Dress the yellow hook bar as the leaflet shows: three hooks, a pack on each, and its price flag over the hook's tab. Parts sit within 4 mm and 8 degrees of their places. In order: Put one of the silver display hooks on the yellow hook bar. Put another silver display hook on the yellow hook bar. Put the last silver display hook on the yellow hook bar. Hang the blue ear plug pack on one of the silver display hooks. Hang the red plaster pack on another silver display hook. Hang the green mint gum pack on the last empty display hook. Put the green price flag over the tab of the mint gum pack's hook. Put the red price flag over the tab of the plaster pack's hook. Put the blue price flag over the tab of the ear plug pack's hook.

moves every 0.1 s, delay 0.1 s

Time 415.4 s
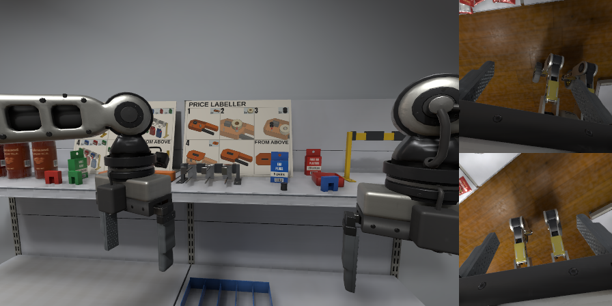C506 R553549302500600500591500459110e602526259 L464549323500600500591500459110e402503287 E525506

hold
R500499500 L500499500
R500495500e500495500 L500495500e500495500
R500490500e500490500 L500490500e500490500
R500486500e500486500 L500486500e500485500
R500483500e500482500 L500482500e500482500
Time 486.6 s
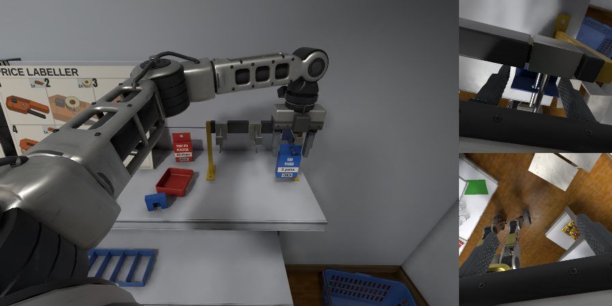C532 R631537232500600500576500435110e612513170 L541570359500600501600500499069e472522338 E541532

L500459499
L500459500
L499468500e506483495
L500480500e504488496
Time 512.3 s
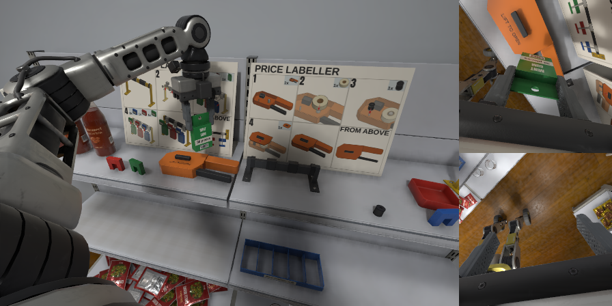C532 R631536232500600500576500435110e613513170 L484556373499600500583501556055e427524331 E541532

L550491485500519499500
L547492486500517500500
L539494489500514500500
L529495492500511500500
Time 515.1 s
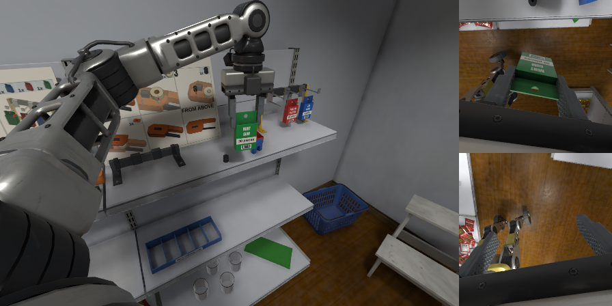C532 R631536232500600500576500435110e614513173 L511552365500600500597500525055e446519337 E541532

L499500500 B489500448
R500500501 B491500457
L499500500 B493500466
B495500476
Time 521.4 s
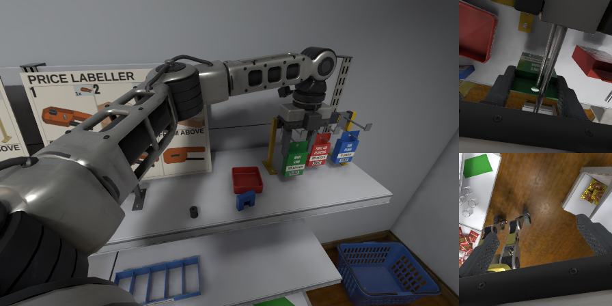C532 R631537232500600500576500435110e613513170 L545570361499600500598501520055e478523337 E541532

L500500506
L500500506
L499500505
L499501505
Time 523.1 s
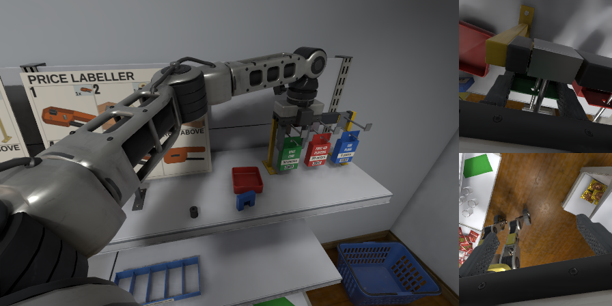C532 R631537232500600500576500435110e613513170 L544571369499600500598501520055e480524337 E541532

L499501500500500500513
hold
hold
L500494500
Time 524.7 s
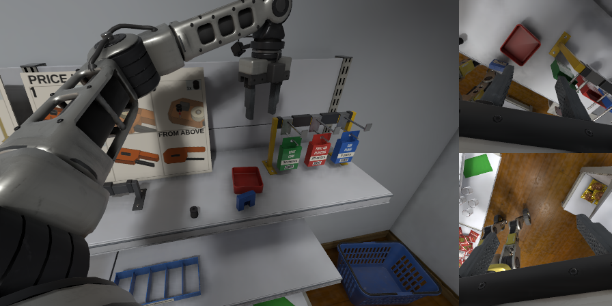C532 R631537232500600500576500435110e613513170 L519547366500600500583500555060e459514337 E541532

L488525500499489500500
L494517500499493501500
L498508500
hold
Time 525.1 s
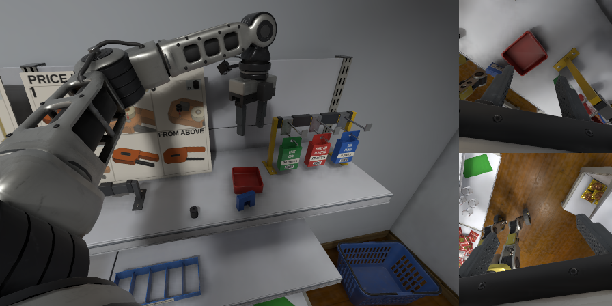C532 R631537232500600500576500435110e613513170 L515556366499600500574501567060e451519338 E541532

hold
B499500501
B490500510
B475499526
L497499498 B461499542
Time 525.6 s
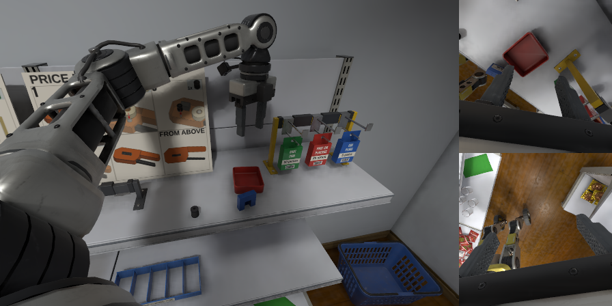C533 R631537232500600500576500435110e612513169 L515557366499600499574501567060e451519337 E540532

R496498498 L495498498 B454498549
R498499500 B456498547
B466499535
B483500518
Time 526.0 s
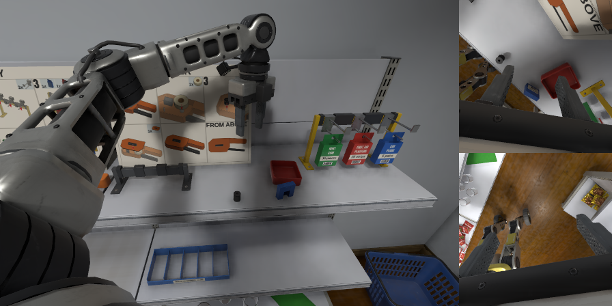C532 R631536232500600500576500435110e613513170 L514556366499600500574501567060e452519338 E541532

L503501501500500500500 B498500509
R503502501 L504502502 B506500514
R502501501 B508500527
R499499501 L498500500 B508500541
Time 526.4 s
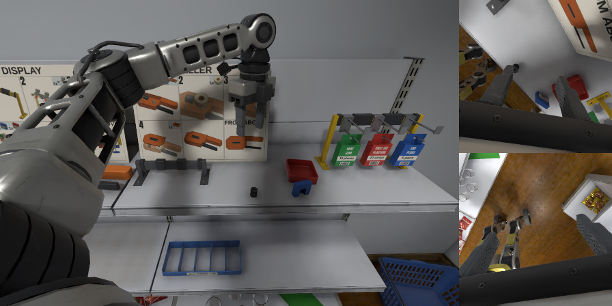C532 R631537232500600500576500435110e612513170 L515556366499600500574501567060e451519338 E541532

B509500553
B511501562
B513501569
R500500501 L499500501 B513501573
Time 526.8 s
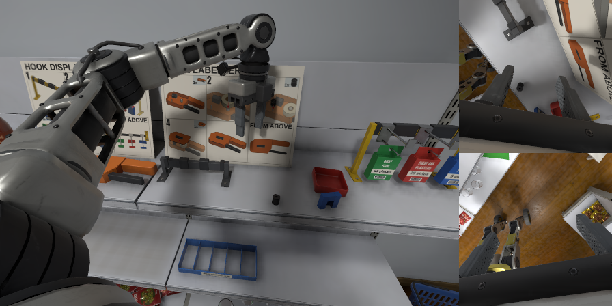C532 R631537232500600500576500435110e613513170 L514556366499600500574501567060e451519338 E541532

B514501576
B514501577
R500500501 B514501576
B513501571
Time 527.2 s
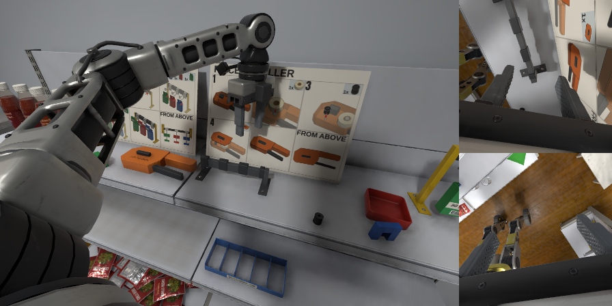C532 R631537233500600500576500435110e613513170 L514556366500600500574500567060e451519338 E541532

B512501564
L500500499 B511501556
R500500498 B509500546
L501500499 B506500534
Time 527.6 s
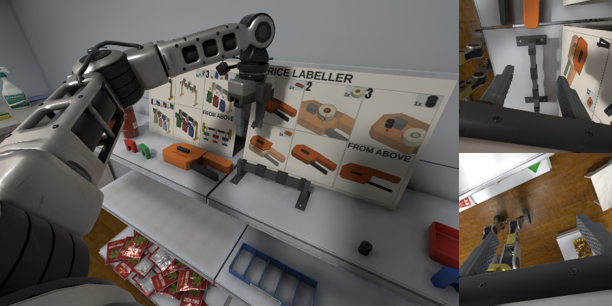C532 R631537233500600500576500435110e613513170 L514556366500600500574500567060e451519338 E541532

L501500499 B504500522
hold
R500500499 L501500500
hold
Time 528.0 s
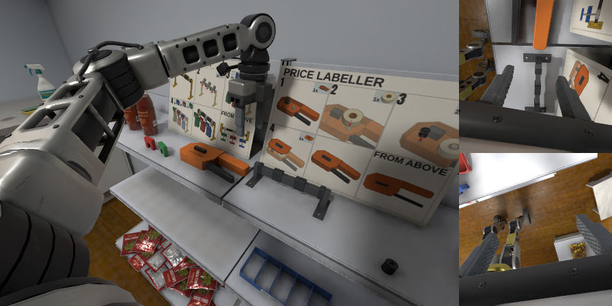C532 R631537232500600500576500435110e613513170 L515556366500600500574501567060e451519338 E541532

hold
hold
hold
hold
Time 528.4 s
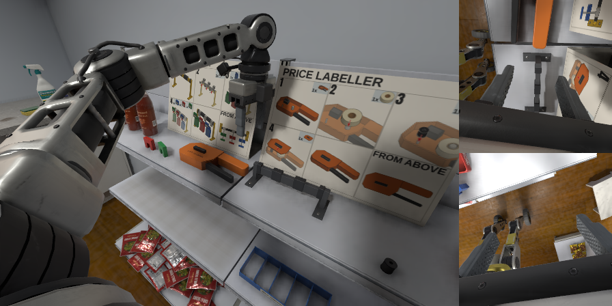C532 R631537232500600500576500435110e613513170 L515556366499600500574501567060e451519338 E541532

hold
L488503506500493500500
L475506512500485500500
L462510517500478500500
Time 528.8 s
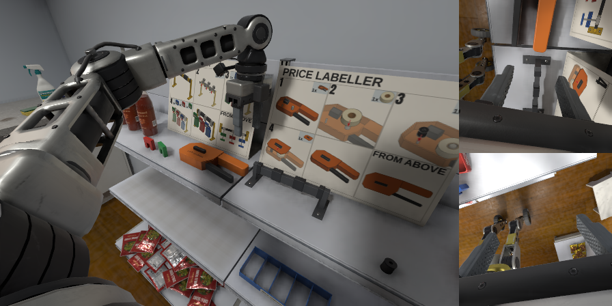C532 R631537232500600500576500435110e612513170 L511557368499600500569501572060e450519338 E541532

L455511519500474500500
L452513520500472500500
L452514520500472500500
L452514521500471500500
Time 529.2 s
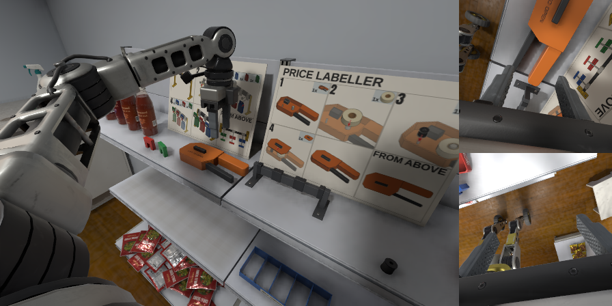C532 R631537232500600500576500435110e613513170 L492562376500600500537501593060e437524335 E541532

L453513522500471500500e478504491
L453512521501471500500
L452512519501471500500
L450514519500472501500
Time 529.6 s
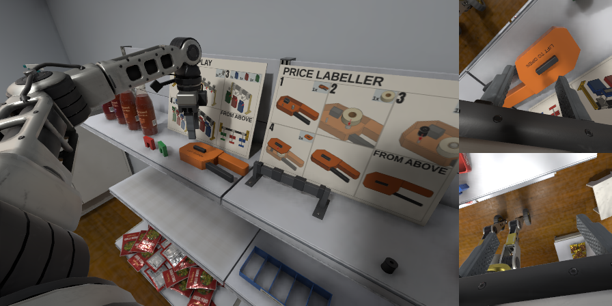C532 R631536232500600500576500435110e613513170 L472567385500600500494500600060e427526331 E541532

L451515521500472501500
L454513522500473500500
L458511520500474500500
L466508516501479500500
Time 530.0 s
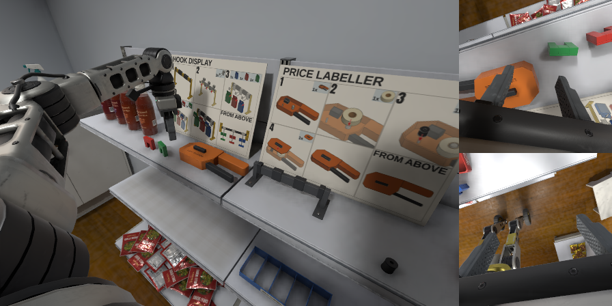C532 R631536232500600500576500435110e613513170 L451573394500600499455501589060e422529329 E541532

L476506512501484501500
L487504507
L497501503500498500500
hold
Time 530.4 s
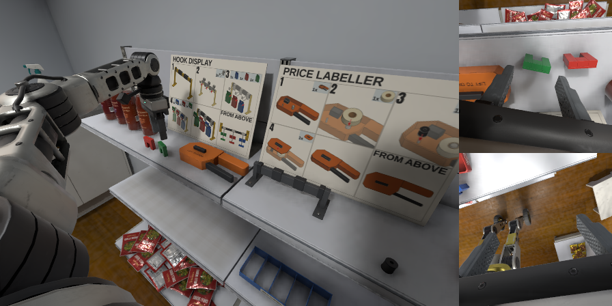C532 R631536232500600500576500435110e613513170 L443576398500600500438500579060e422530329 E541532

hold
L500507500501500501500
L499515501
L499522501
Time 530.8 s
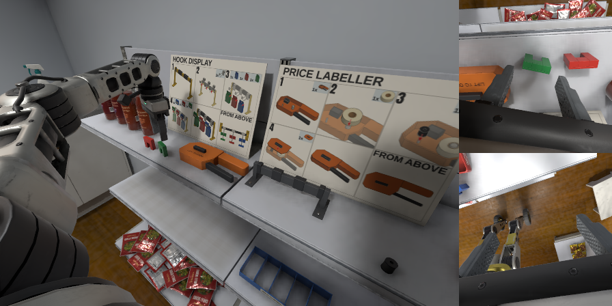C532 R631536232500600500576500435110e613513170 L443577398499600500438499579060e422530329 E541532

L500524500
L500520499
L500514500
L500509501
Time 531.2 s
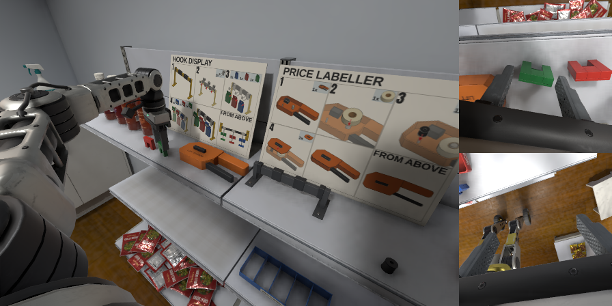C532 R631536232500600500576500435110e613513170 L443586398499600500438499579060e421533329 E541532

L500505501
L500502500
hold
L500500500
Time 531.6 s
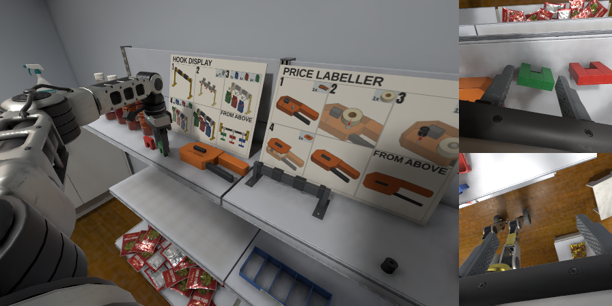C532 R631536232500600500576500435110e613513170 L442588398499600500438499579060e422533329 E541532

L500500500500500500480
hold
L500500500
hold
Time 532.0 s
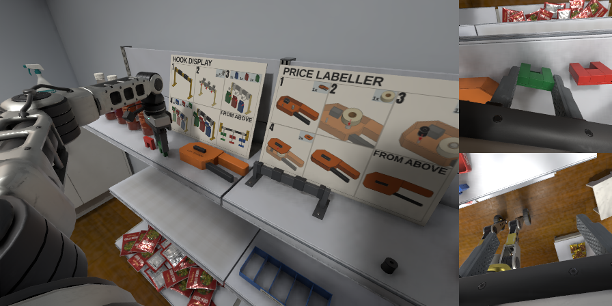C532 R631536232500600500576500435110e613513170 L442588398499600500438499579046e422533329 E541532

hold
L500500500500500500493
L500500500500500500504
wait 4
L500487500e501493500
L501474500500501500500
L507466497501505500500
L515467493501510500500
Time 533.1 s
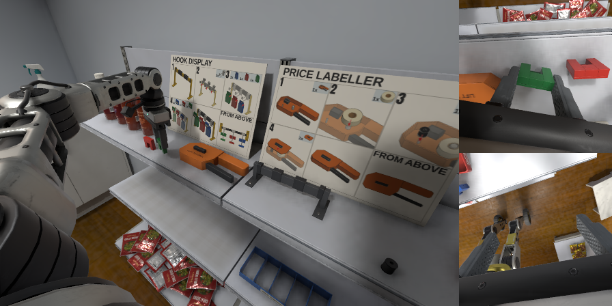C532 R631536232500600500576500435110e613513170 L443583398500600501439499579046e422532329 E541532

L528472488502517499500
L540478483503523499500
L547480481504526499500
L549479481503527499500
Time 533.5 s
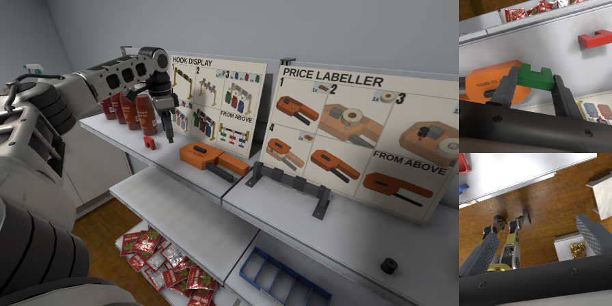C532 R631536232500600500576500435110e613513170 L454571393501600504459497591046e421530328 E541532

L548481481503527499500
L546483481503527499500e509492504
L546483481503527499500e512490505
L546481481503527499500e516490507
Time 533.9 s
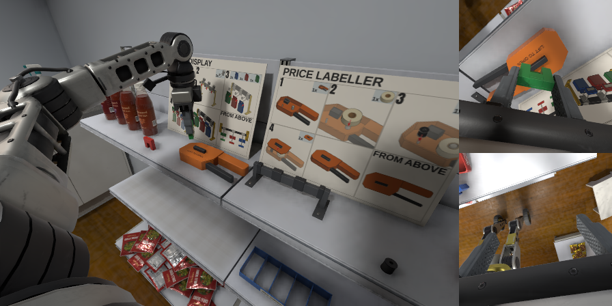C532 R631537232500600500576500435110e613513170 L474563385504600509498492600046e424527330 E541532

L547480480503527499500e518489507
L546480480504527498500
L545480481504527498500
L544481482503527499500
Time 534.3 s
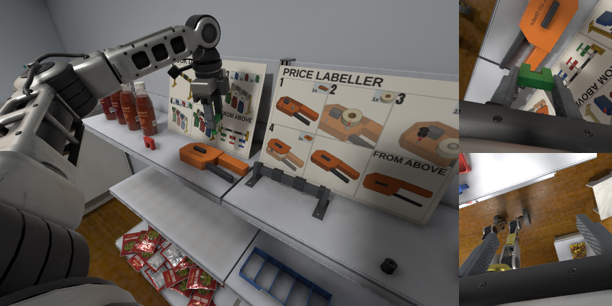C532 R631537232500600500576500435110e613513170 L494555377510599511537486592046e431523333 E541532

L544483481503527499500
L545484480504527499500
L547483479504527499500
L548482479504527499500e533486503
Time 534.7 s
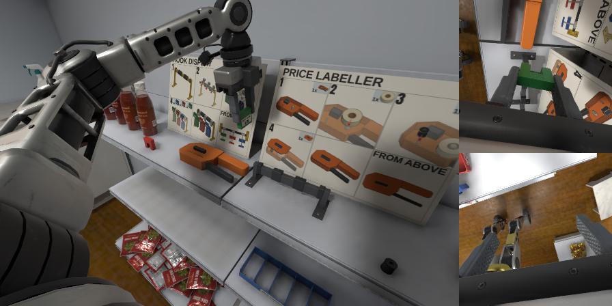C532 R631537232500600500576500435110e613513170 L513547369516598511570481569046e443518336 E541532

L544481480503525498500e531486501
L538482481503522498500e528488499
L530485484503519499500
L523489488502515500500
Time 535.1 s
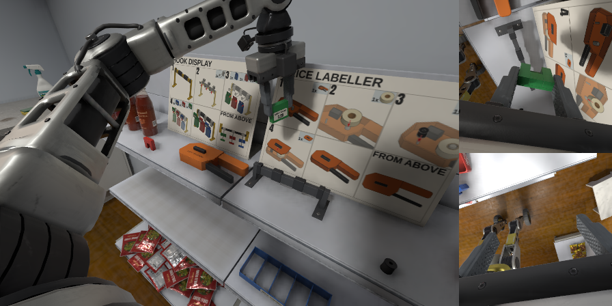C532 R631537232500600500576500435110e613513170 L532539360521597509590477538046e456513337 E541532

L513494494501508500500
L504498498500503499500
hold
hold
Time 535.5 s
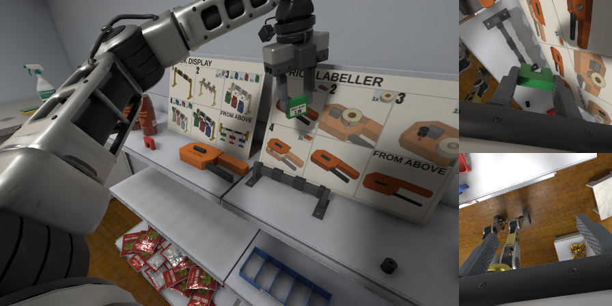C532 R631536232500600500576500435110e612513170 L539536357523597508594476524046e461511336 E541532

B500500499
B499500493
B497500482
L500500500 B494500468
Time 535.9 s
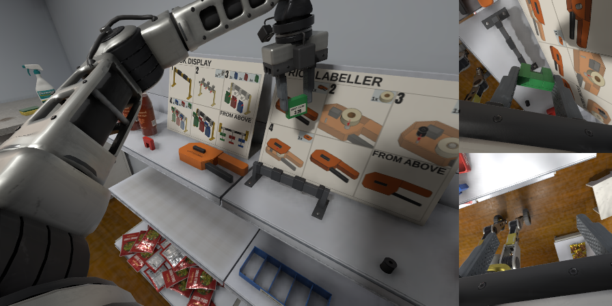C532 R631536232500600500576500435110e613513170 L538536357523597508594475524046e461511336 E541532

R500500498 L501500499 B492500456
B490501445
R500500498 L501500499 B489501436
B488501429
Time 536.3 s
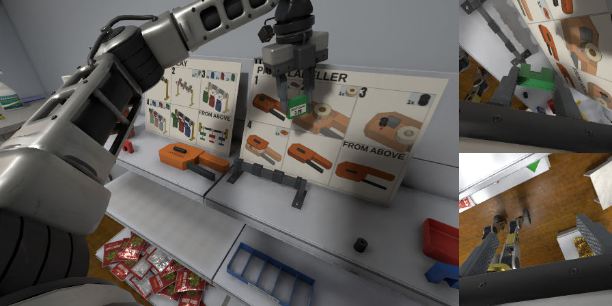C532 R631537232500600500576500435110e612513170 L539536357523597508594476524046e461511336 E541532

B488501425
L501499500 B487501424
B487501424
B487501427
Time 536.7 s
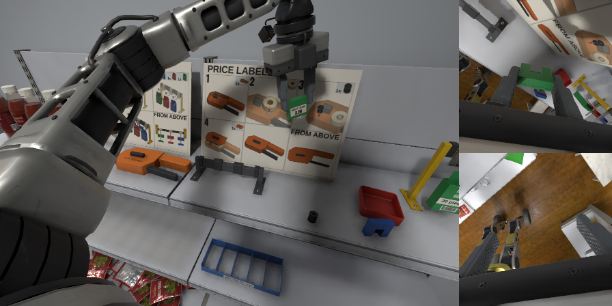C532 R631537232500600500576500435110e612513170 L539536357523597508594476524046e462511336 E541532

B488500432
B490500439
B492500449
R500500501 L499501500 B493501460
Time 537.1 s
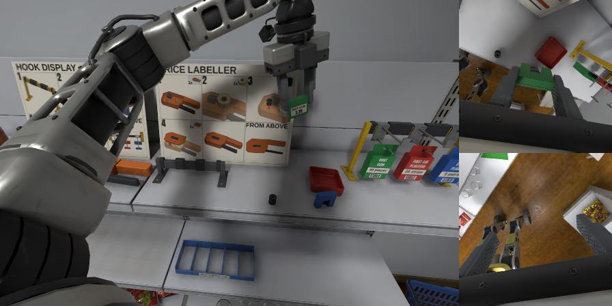C532 R631536232500600500576500435110e612513170 L539536357523597508594476524046e462511336 E541532

L498501501 B495500473
B498500486
R500500502 L499500501 B503500491
B513500480
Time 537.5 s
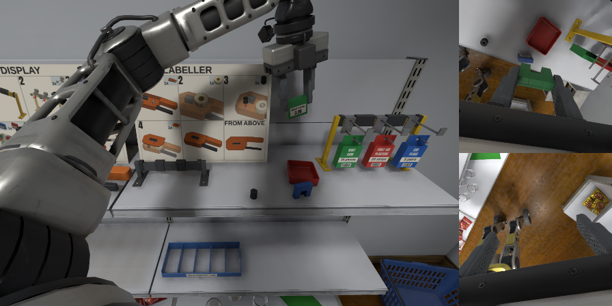C532 R631536232500600500576500435110e613513170 L539536357523597508594475524046e462511336 E541532

B526499462
R503501500 L504501500500500501500 B535498447
R504502500 B539498442
R501501499 B537498445
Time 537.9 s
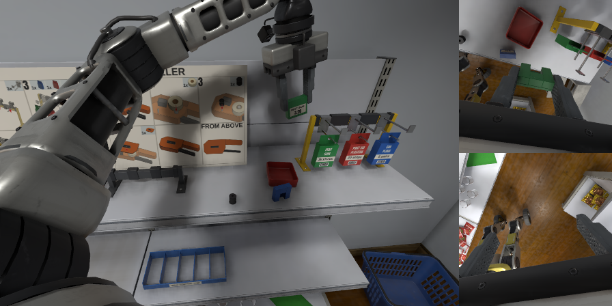C532 R631536232500600500576500435110e613513170 L539536357523597508594475524046e462511336 E541532

B529499456
B517500474
R498499500
L496498499
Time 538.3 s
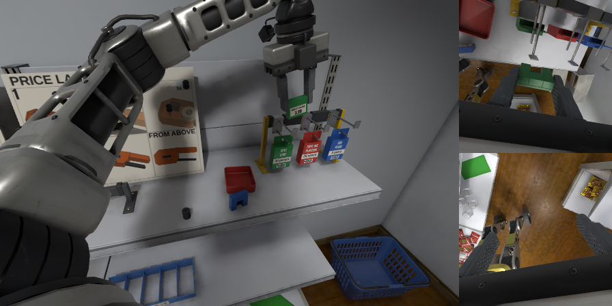C533 R631537232500600500576500435110e612513169 L539536357522597508594477524046e461511336 E540532

L497499500
hold
hold
hold
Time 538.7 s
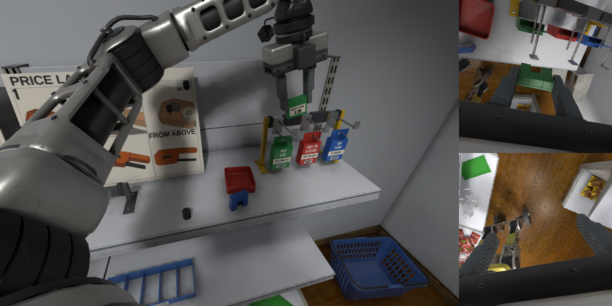C532 R631536232500600500576500435110e613513170 L538536357523597508594476524046e462511336 E541532

hold
L501502499
L502505498500500499500
L501512500501501498500
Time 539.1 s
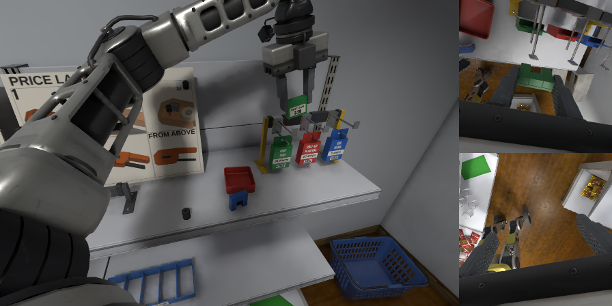C532 R631536232500600500576500435110e613513170 L539536357523597508594476524046e462511336 E541532

L499516502501501497500
L499512502
hold
hold
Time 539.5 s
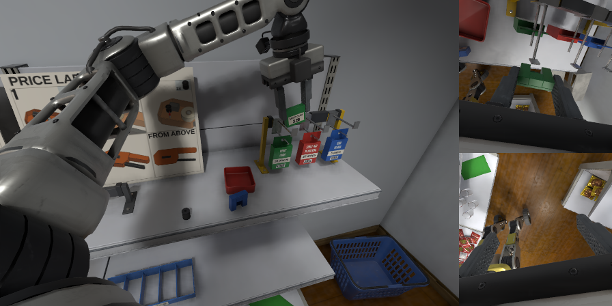C532 R631536232500600500576500435110e613513170 L539542357526596509593473523046e459515337 E541532

hold
L500500500
L500502500
L500504500500499499500
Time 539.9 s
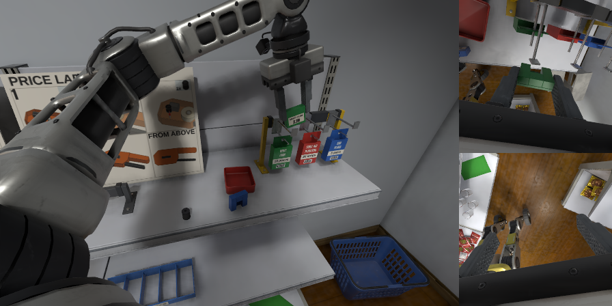C532 R631536232500600500576500435110e613513170 L539542357526596509593473523046e459515337 E541532

L501505501
L501505502501499500500
L501505501
L501504500
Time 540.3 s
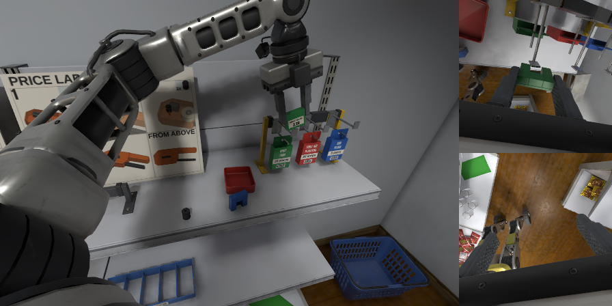C532 R631536232500600500576500435110e613513170 L539544357526596510593472524046e458515337 E541532

L500504500
L500505501
L502504502
L505502502
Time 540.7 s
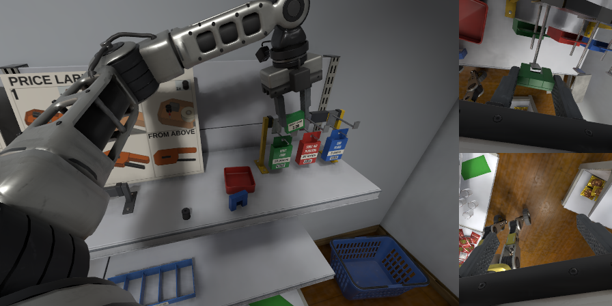C532 R631536232500600500576500435110e613513170 L539546358526596510593472524046e458516338 E541532

L505501501499500504500
L504501500498500509500
L504501500497499511500
L504501500497499510500
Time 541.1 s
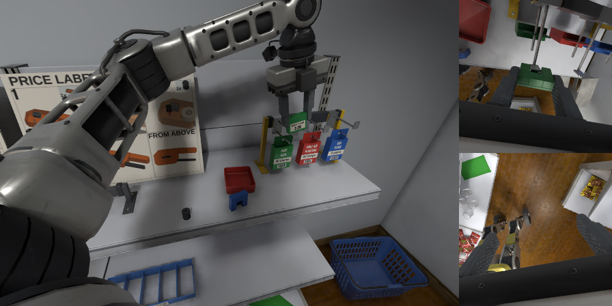C532 R631536232500600500576500435110e613513170 L541546358518598508595481524046e463515337 E541532

L503502501498500509500
L502503501498500509500
L501504502498500508500
L500505502499500506500
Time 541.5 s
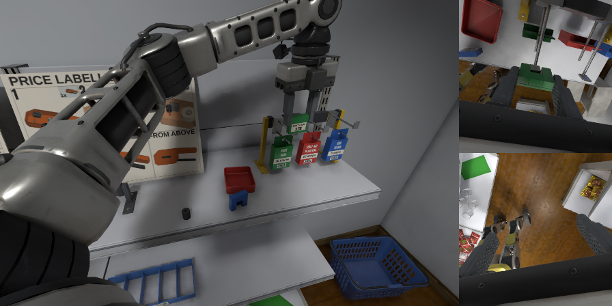C532 R631536232500600500576500435110e613513170 L542547358503600504597496526046e473513336 E541532

L499506503
L499505502
L499505502
L500505502
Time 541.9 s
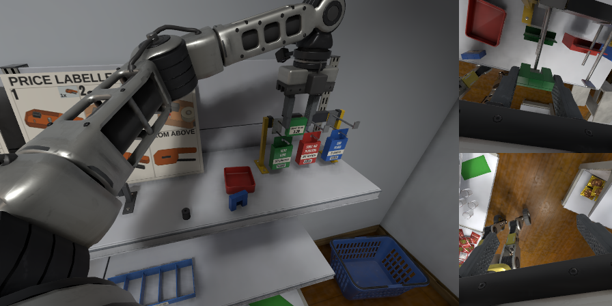C532 R631536232500600500576500435110e613513170 L541549359499600503597500525046e476514335 E541532

L500506502
L499507502
L499507501
L499507501
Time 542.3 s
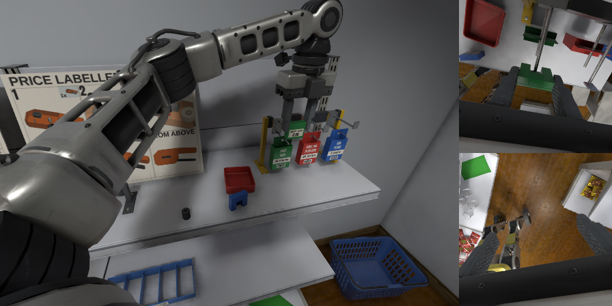C532 R631536232500600500576500435110e613513170 L541552359500600503597500525046e475515336 E541532

L499507500
L499506500
L499505500
L500505500e499498500
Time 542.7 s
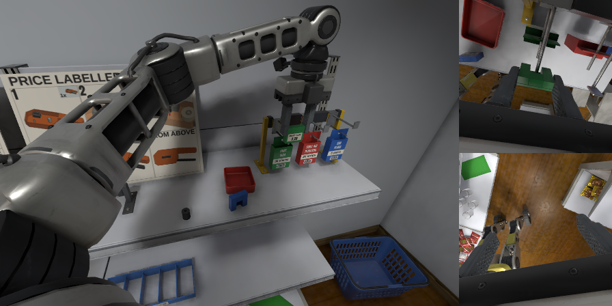C532 R631536232500600500576500435110e613513170 L541554359500600503597500525046e474516336 E541532

hold
hold
hold
L500500501
hold
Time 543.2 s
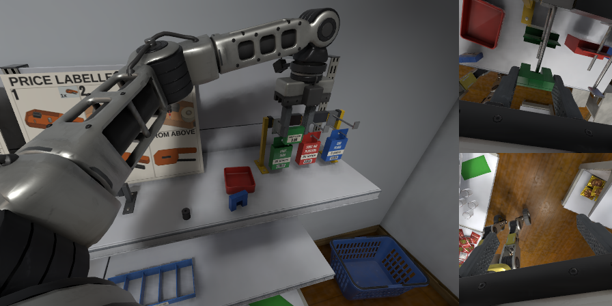C532 R631537232500600500576500435110e613513170 L541555359500600503597499526046e474516336 E541532

hold
hold
L500500500
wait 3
L500500500500500500514
L500500500500500500513
hold
